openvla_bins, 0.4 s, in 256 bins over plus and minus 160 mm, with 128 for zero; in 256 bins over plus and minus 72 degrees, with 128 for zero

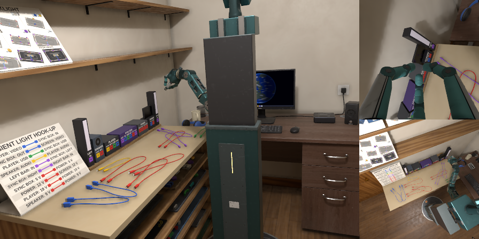R -85 -223 2028, -48 47 74, 51 83 -20, 20, tips 0 -19 153, 16 9 152, -16 9 153. Base. Camera 1426, -9 -96 -25

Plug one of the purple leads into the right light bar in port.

131 155 135 128 128 128 34 128 128 128 128 128 128 128 128 128 128 128 128
